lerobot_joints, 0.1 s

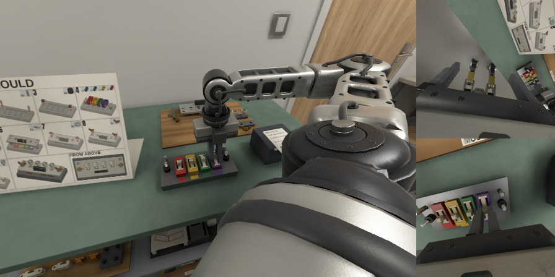R joints 73 95 -75 134 -90 87 78, 278 -354 58, 0 0 -100, -63 -78 0, 11. L joints 129 15 -102 75 -53 99 -120, 434 41 305, 0 0 -100, 0 -100 0, 110. Torso joints 380. Base. Head -53 40. Camera 90 -69 403, 46 -62 -64, -80 -60 0
{"right_j1.pos": 73.0, "right_j2.pos": 95.3, "right_j3.pos": -75.4, "right_j4.pos": 134.3, "right_j5.pos": -90.5, "right_j6.pos": 87.5, "right_j7.pos": 78.3, "right_grip.pos": 10, "left_j1.pos": 129.4, "left_j2.pos": 14.5, "left_j3.pos": -101.5, "left_j4.pos": 75.4, "left_j5.pos": -53.0, "left_j6.pos": 98.9, "left_j7.pos": -120.0, "left_grip.pos": 100, "t1.pos": 379.6, "forward.pos": 0.0, "left.pos": 0.0, "turn_left.pos": 0.0, "pan.pos": -53.4, "tilt.pos": 39.8}

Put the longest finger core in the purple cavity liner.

{"right_j1.pos": 72.7, "right_j2.pos": 95.3, "right_j3.pos": -75.8, "right_j4.pos": 134.3, "right_j5.pos": -90.9, "right_j6.pos": 86.6, "right_j7.pos": 78.3, "right_grip.pos": 0, "left_j1.pos": 129.4, "left_j2.pos": 14.5, "left_j3.pos": -101.5, "left_j4.pos": 75.4, "left_j5.pos": -53.0, "left_j6.pos": 98.9, "left_j7.pos": -120.0, "left_grip.pos": 100, "t1.pos": 379.6, "forward.pos": -0.2, "left.pos": 0.1, "turn_left.pos": 0.0, "pan.pos": -53.4, "tilt.pos": 39.7}
